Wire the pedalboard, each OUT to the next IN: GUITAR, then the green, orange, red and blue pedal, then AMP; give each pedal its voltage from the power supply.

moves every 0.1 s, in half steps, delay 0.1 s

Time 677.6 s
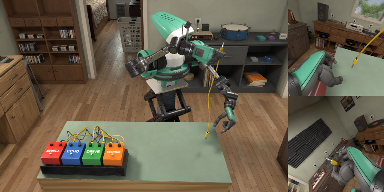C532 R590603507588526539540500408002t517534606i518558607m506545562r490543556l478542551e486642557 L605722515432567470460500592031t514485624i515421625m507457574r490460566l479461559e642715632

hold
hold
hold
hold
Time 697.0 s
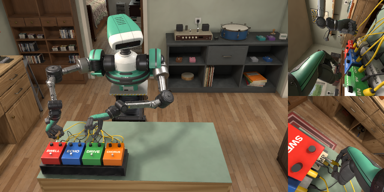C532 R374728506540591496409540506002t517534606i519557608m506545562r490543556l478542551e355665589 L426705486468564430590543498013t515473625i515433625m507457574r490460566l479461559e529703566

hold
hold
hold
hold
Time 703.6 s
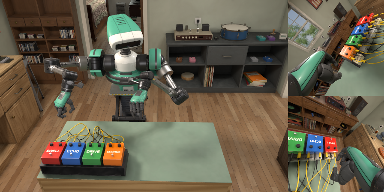C532 R394690513511599505445510417012t517528606i517566608m506543574r490540566l479539559e350653598 L489689509503596474550521584012t515473625i515433625m507457574r490460566l479461559e554702574

R547474534485446504500 L581480528519470513500
R546472532484448503500 L583476527519470516500e537486521
R540480532486452499500 L576480525517472514500e549476527
R536482527487458498500 L566482522513476512500e560464530
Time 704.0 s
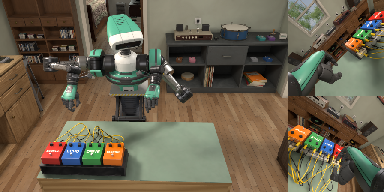C532 R405684521507600496485497401012t517528606i517566608m506543574r490540566l479539559e345655607 L508684516495599488525513596012t515473625i515433625m507457574r490460566l479461559e565700580

R528488521490466498500 L552486518511480509500e553466528
R520490514493474498500 L540488513508486509500e534478521
R511496507497486500500 L521492506504492505500
hold
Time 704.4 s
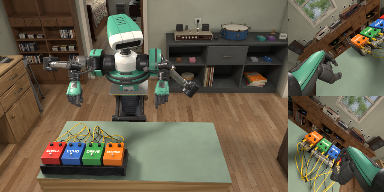C532 R409682524509599492504491400012t517528606i517566608m506543574r490540566l479539559e344656610 L517682519490599492513509599012t515473625i515433625m507457574r490460566l479461559e573695585

R500500500
hold
Rt500497500i500503500 Lt500504500i500497501
Rt499491501i499508500 Lt500509500i500491501
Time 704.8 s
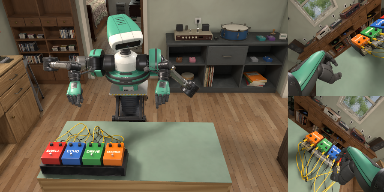C532 R409682524509599492504492400012t517528606i517566608m506543574r490540566l479539559e344656610 L517682519491599492513509599013t515473625i515433625m507457574r490460566l479461559e573695585

Rt498488502i498513502 Lt500514500i500486500
Rt497484510i498516511 Lt500516500i500484500
Rt499485515i499514517 Lt500518500i500483500
Rt501484514i500515513 Lt500518500i500483500
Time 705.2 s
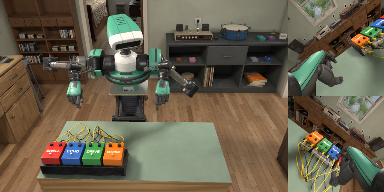C532 R409682524509599492504492400036t515512614i515584616m506543574r490540566l479539559e344656610 L517682519491599492513509599038t515489625i515416626m507457574r490460566l479461559e573695585

Rt501483508i500513506 Lt500518499i500484499
Rt500484501i500512500 Lt500514498i500487498
Ri500509498
hold
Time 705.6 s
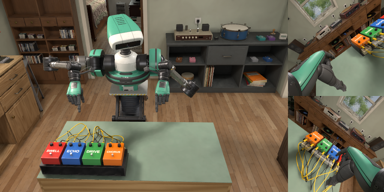C532 R409682524509599492504492400068t515490624i515603625m506543574r490540566l479539559e344656610 L517682519491599492513509599070t515511623i515396624m507457574r490460566l479461559e573695585

hold
hold
Rt500499500
hold
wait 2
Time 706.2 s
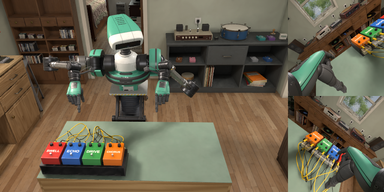C532 R409682524509599492504492400072t515487623i515605624m506543574r490540566l479539559e344656610 L517682519491599492513509599071t515512623i515396624m507457574r490460566l479461559e573695585

hold
hold
hold
hold
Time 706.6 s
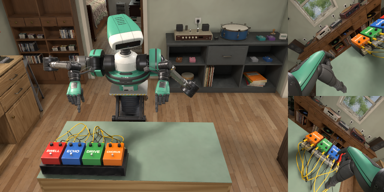C532 R409682524509599492504492400072t515488623i515605624m506543574r490540566l479539559e344656610 L517682519491599492513509599071t515512623i515396624m507457574r490460566l479461559e573695585

hold
hold
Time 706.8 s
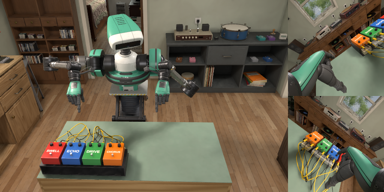C532 R409682524509599492504492400072t515488623i515605624m506543574r490540566l479539559e344656610 L517682519491599492513509599071t515512623i515396624m507457574r490460566l479461559e573695585

hold
hold
hold
hold
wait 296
done
